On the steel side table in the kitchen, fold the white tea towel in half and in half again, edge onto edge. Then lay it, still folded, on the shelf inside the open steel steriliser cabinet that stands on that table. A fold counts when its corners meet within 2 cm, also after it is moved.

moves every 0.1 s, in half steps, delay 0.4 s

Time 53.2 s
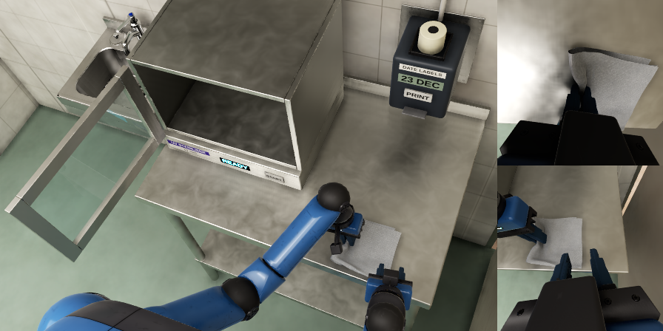C558 R536809356519570568596500474035e501811253 L515830386514599495591486462008e448787337

L451420517553534494500
L438422527557542508500
L432430534556544521500
L429438537551542531500
L427442538543538539500
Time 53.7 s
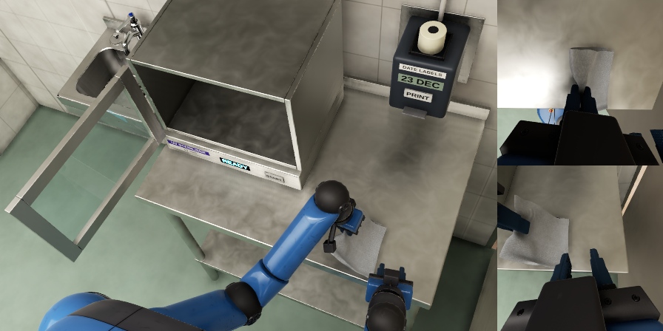C558 R536809356518570568597500474035e501811253 L511808387518597519582496443007e446792332

L424444541537536544500
L422448546530532544500
L421452551523530541500
L421456555517530536500
L418460559513528532500
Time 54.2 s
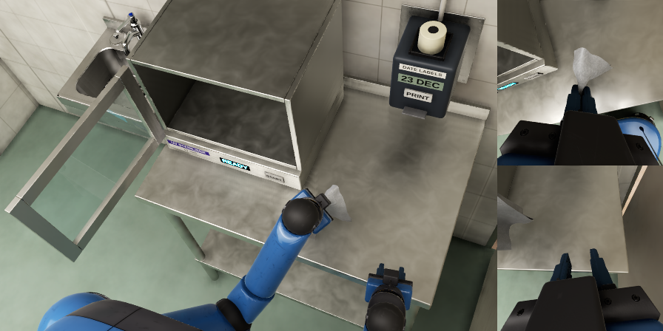C558 R536809356519570568597500474035e501811253 L492790396511583555549543425006e440797328

L418468565517532521490
L418476569528536510500
L417482574535538501500
L421488572538538498500
L425492571539536495500
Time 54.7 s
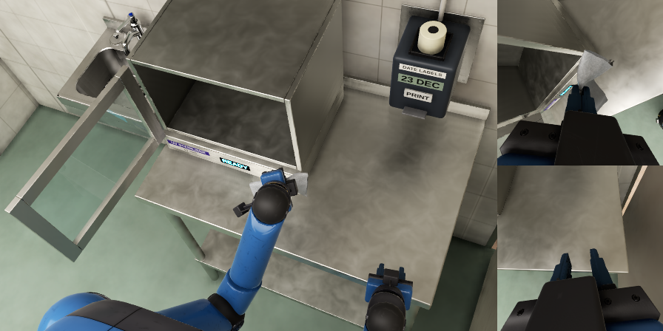C558 R536809356519570568597500474035e501811253 L471778411503574567508567426005e433797334

L430492567536534494500
L445494552530526494500
L462496534520518496500
L481498516510510498500
L493498505504502499500
